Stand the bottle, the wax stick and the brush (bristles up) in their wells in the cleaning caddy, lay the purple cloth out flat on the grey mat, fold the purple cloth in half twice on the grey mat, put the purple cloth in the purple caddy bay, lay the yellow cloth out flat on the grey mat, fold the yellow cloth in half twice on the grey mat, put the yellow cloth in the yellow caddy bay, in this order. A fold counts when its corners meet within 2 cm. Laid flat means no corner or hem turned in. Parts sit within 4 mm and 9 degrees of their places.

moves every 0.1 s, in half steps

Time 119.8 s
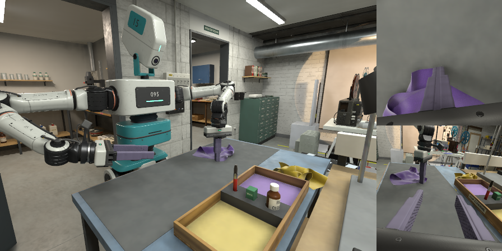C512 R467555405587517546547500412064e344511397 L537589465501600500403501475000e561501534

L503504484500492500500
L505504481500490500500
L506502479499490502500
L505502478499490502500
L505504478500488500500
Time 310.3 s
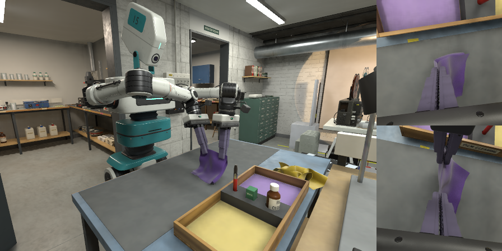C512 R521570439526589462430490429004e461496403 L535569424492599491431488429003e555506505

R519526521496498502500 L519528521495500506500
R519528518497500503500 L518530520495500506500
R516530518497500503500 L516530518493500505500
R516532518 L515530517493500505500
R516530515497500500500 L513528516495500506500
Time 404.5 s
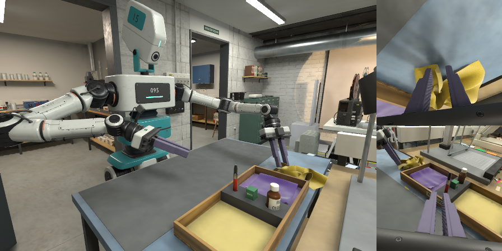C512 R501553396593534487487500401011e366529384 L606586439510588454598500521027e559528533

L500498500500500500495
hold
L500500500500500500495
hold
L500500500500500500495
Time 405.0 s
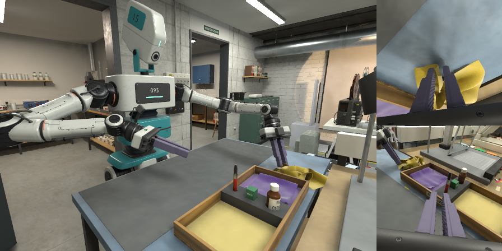C512 R501553396593534487487500401011e366529384 L606586439510588454598500521012e559528533

hold
L500500500500500500497
hold
L500500500500500500497
hold
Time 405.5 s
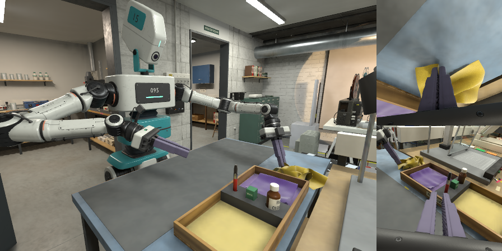C512 R501553396593534487487500401011e366529384 L606586439510588454598500521002e559528533

L500500500500500500497
hold
hold
L500500500500500500504
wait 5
L497498503
L495494506
L491488511
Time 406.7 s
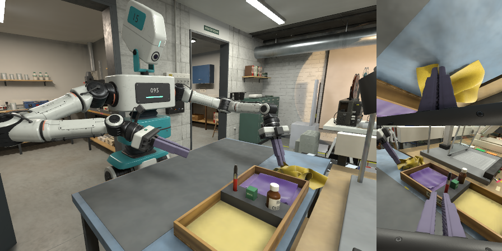C512 R501553396593534487487500401011e366529384 L605585440510588454598500521002e559528534

L487480516
L485476519
L484472520
L478472524502498501500e502482533
L474472525
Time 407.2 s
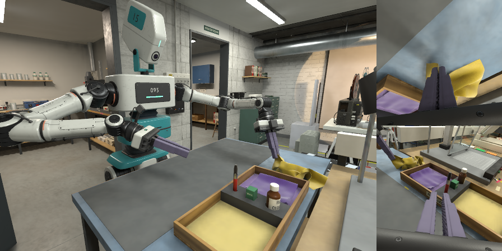C512 R501553396593534487487500401011e366528384 L601578445510588454598500522002e559525542

L467474528502496501500
L461476532500492503500
L455478536500490503500
L454478537502490501500
L455476536502490501500
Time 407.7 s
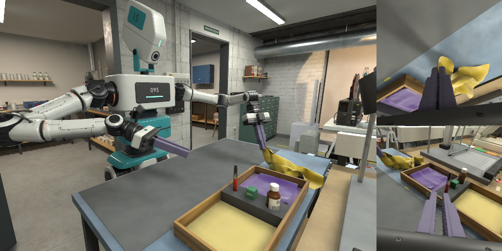C512 R501553396593534488487500401011e366528384 L589571455514589456595500530002e558521555

L455476536503490503500
L455476536503490503500
L457476534502490501500
L458478536502490501500
L457478537503490503500
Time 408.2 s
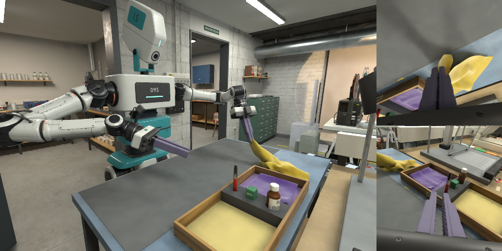C512 R501553396593534487487500401011e366528384 L577564465518589459592500540002e556517565

L455476536503490503500
L455476536502490501500
L454480537502490501500
L454480537503490503500
L461480532503492503500
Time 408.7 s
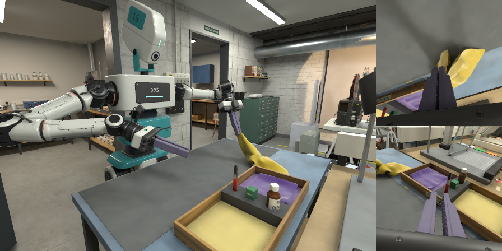C512 R501553396593534487487500401011e366528384 L564558475521590462587500548002e552513573

L469484526502494501500
L479490519502494501500
L487494513
L493496505
hold
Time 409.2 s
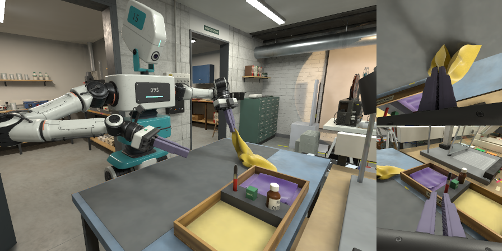C512 R501553396593534487487500401011e366528384 L560555479522591464586500551002e551511576

hold
hold
L501498498499496502500
L500492497499494504500
L501484496498490509500
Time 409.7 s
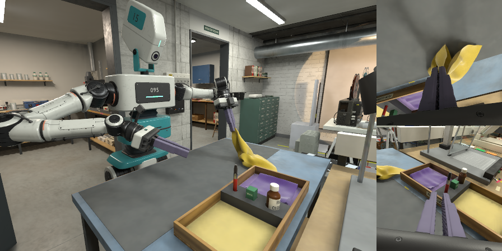C512 R501553396593534487487500401011e366528384 L560555479521591464585502553002e551511576

L501480496498484512500
L501474493497480516500
L502470491498478519500
L502468491498476519500
L503468490498476519500e512492476
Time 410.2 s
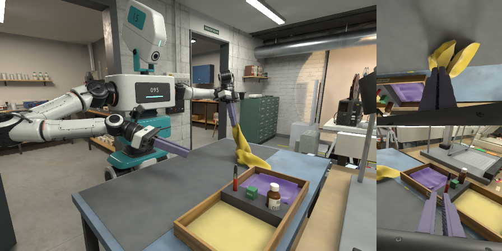C512 R501553396593534487487500401011e366529384 L560547477514593465572515568002e554511570

L503470490498476519500
L502470491498476519500
L502472491498478519500
L503470490498478519500
L502470491498476519500
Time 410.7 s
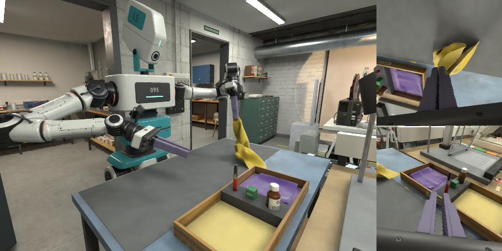C512 R501553396593534487487500401011e366529385 L561538474503594465548529583002e557510564

L500470490499476517500
L500468490496476517500
L502468491496476517500
L502468491498476519500
L502470488498476519500
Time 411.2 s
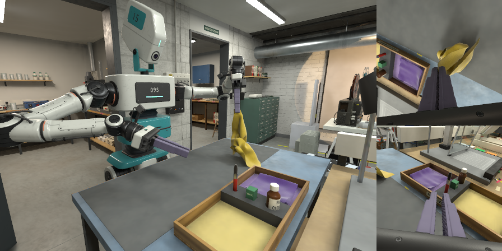C512 R501553396593534487487500401011e366529385 L561530472496593463525537590002e559508559

L499470489499478520500
L496472489499478520500
L493472489502478520500
L489474488504480521500
L487476487504480521500
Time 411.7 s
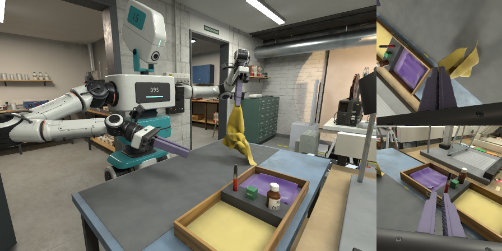C512 R501553396593534487487500401011e366529385 L559521468485591462495538592002e560506553

L484476487504480521500
L484474487504480521500
L486474486502480523500e501486486
Re501496496 L487476484502480523500
L487474484502480523500
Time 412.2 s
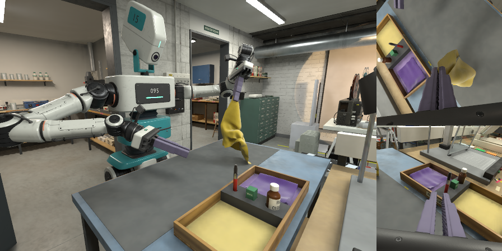C512 R501553396593534487486500401011e366529384 L555515465474589461473532591002e561503548

L486474486504478521500
L484474485504478521500
L484472485502480523500
L487474487504480524500
L487474487504480524500
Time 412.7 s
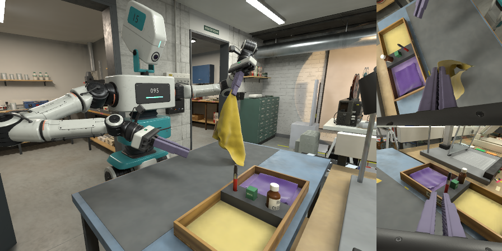C512 R501553396593534487487500401011e366528384 L551507460463583458447518583002e562500544

L487474484504480521500
L489474486504480521500
L490476487502480523500
L490480487502482520500
L492482488502486517500
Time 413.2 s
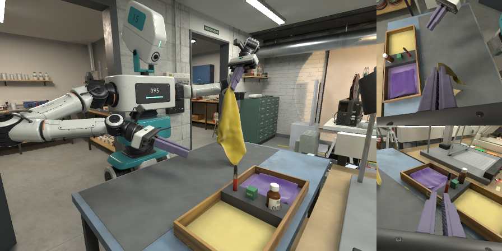C512 R501553396593534487487500401011e366528384 L548500456455576453431504572002e562499542

L492486491501490511500
L495492496501494506500
L498496499500496503500
hold
hold
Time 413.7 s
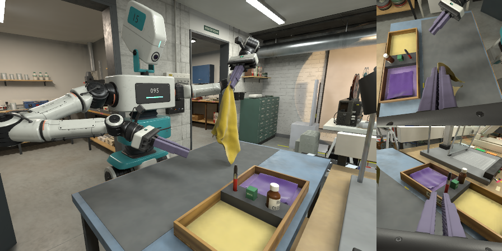C512 R501553396593534487487500401011e366528384 L547499456454574451427500569002e562499541

hold
hold
hold
hold
hold
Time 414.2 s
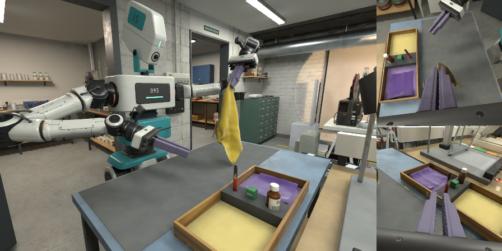C512 R501553396593534487487500401011e366528384 L547499456454574451428500569002e562499541

hold
hold
hold
hold
hold
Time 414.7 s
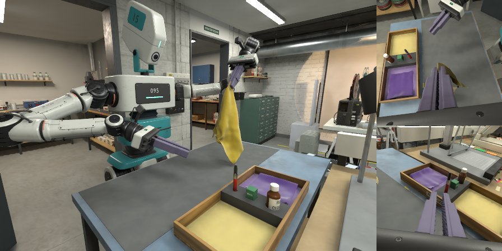C512 R501553396593534487487500401011e366528384 L547499456454574451428500569002e562499541

hold
hold
hold
hold
hold
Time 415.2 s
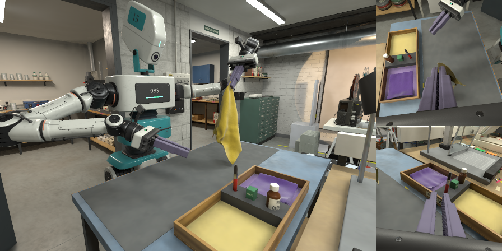C512 R501553396593534487487500401011e366528384 L547499456454574451428500569002e562499541

hold
hold
hold
hold
hold
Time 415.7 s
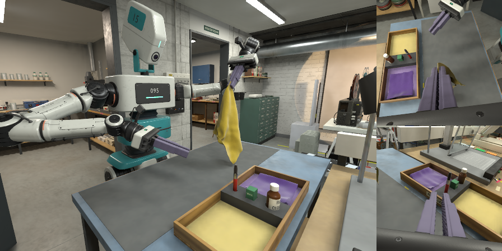C512 R501553396593534487487500401011e366528384 L547499456454574451428500569002e562499541

hold
hold
hold
hold
hold
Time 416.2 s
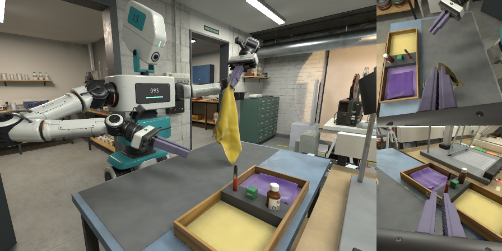C512 R501553396593534487487500401011e366528384 L547499456454574451428500569002e562499541

hold
hold
hold
hold
hold
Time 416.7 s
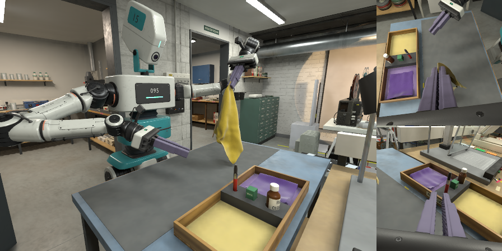C512 R501553396593534487487500401011e366528384 L547499456454574451428500569002e562499541

hold
hold
hold
hold
hold
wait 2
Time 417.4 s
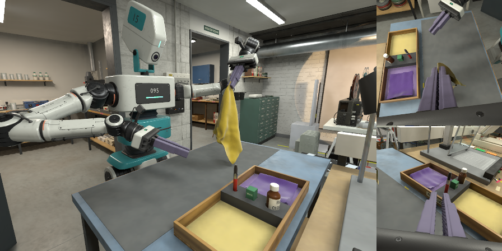C512 R501553396593534487487500401011e366528384 L547499456454574451428500569002e562499541

hold
hold
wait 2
R501498506501498498529
R501498511500494497500e495506506
R502494520499488494500
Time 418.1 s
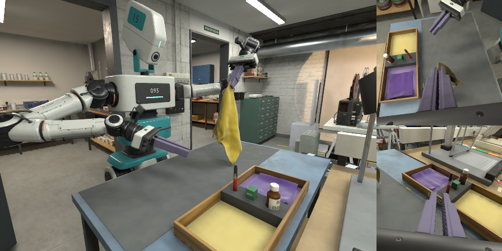C512 R501553397594534489488501401011e365529385 L547499456454574451428500569002e562499542

R503492531502482491500e489506507
R506490541503476490500
R505488548503474487500e493504505
R504486552503472484500
R503488554503472484500
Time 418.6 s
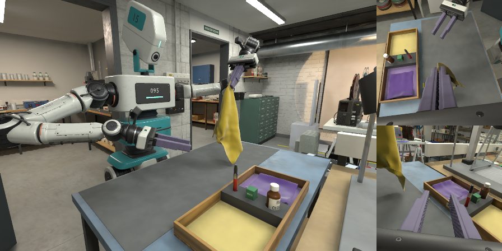C512 R502550409597523511511503401040e364530386 L547499456454574451428500569002e562499541

R502486551503472487500
R502486551503472487500
R504484549501472486500e529462474
R504486549503474487500
R502488542502476488500
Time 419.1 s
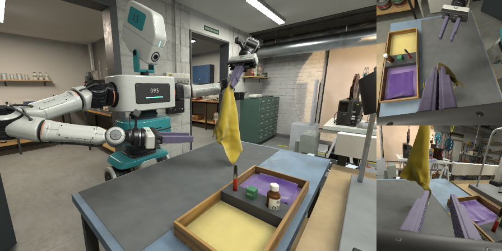C512 R503546423593509536536502407040e370522380 L547499456454574451427500569002e562499541

R500492538502480491500
R499496527502486494500e522486489
R497498516501490496500
hold
hold
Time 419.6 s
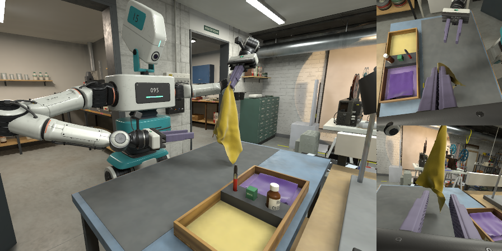C512 R503545429588503548548500412040e375519378 L547499456454574451428500569002e562499542

hold
R502500501
R503500500499502502500 L501500498502498501500
R506500499499504504500 L504500495503494500500
R508502499499504504500 L503500493501490498500
R510502500499506504500 L505498491501486498500
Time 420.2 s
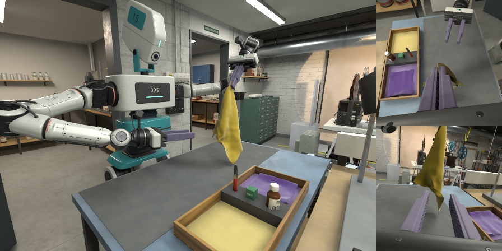C512 R504545429589506546546501411040e375519378 L548499455456575450425500566002e562498542

R513504500498508506500 L509500489503482500500
R514504501497508507500 L509500486503480500500
R514504501498508509500 L509500486504478498500
R513504503497508510500 L510500488503478497500
R514502501497510510500 L510500488503478497500
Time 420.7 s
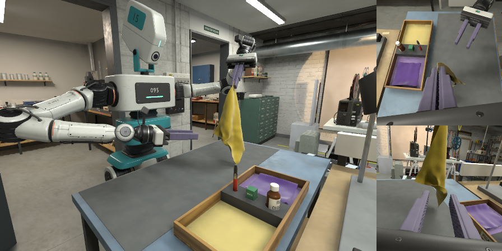C512 R508546429591514539539502408040e376524378 L550499451467577445414499550002e561497543

R516502503497510507500 L510500488503478500500
R514504501497508507500 L509500486503478500500
R516506500498510509500 L509500486504478498500
R516504500498510509500e519538508 L509500486504478498500
R514504501498510509500 L510500488503478500500
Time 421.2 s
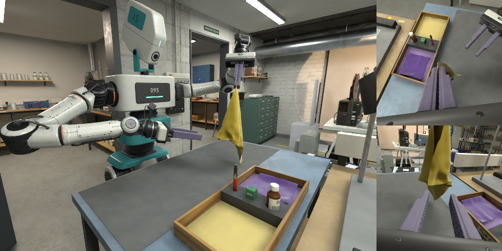C512 R512547430593522530530502405040e380534381 L553499447480579443405499531002e561495542

R514504501498508509500 L509498489501480498500e497484503
R513502500497508507500 L506498489503482497500e490454522
R510500500498506506500 L503500490503484497500e478426539
R507500501499506504500 L505500494501486498500e471418546
R508502499498506506500 L508500494502486501500e464414538
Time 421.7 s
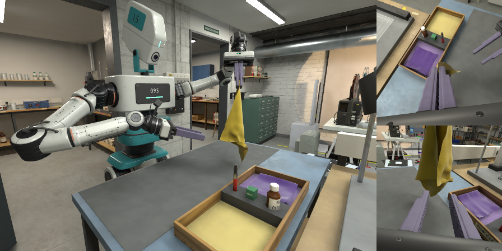C512 R516547430593529523523502403040e386539381 L554499444491581442401500515002e557481549

R510504500498506506500 L509502492502484501500e457414527
R513502500498508506500 L511502493501482498500e454418519
R513502500497508507500 L511500493501482498500e450420508
R512502502497506507500 L511500493503482500500e449426500
R508502499498506506500 L508500494504486498500e455442492
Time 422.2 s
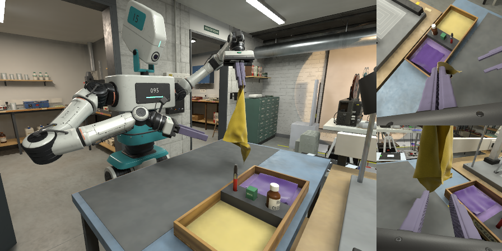C512 R519548430592535516517501402040e394542381 L557499442500582443400499499002e544459553

R507502498499506504500 L507500495503488497500e465458492
R504500501 L504500498501492498500e477474497
R504500501 L503500500500496500500
hold
hold
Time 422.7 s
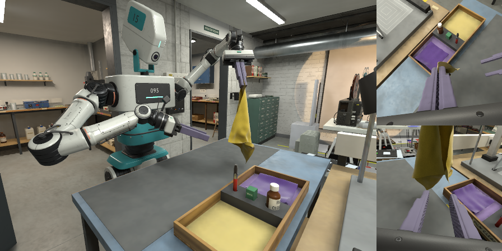C512 R520548430592537514515500401040e397543381 L558499441505583444400500493002e539453552

hold
hold
hold
hold
hold
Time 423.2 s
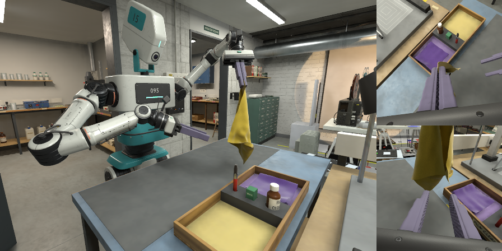C512 R520548430592537514515500401040e397543381 L558499441504583444400500493002e539453552

hold
hold
hold
hold
hold
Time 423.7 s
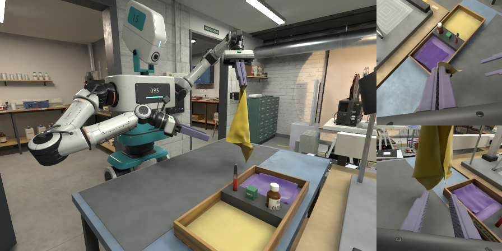C512 R520548430592537514515500401040e397543381 L558499441504583444400500493002e539453552

hold
hold
hold
hold
hold
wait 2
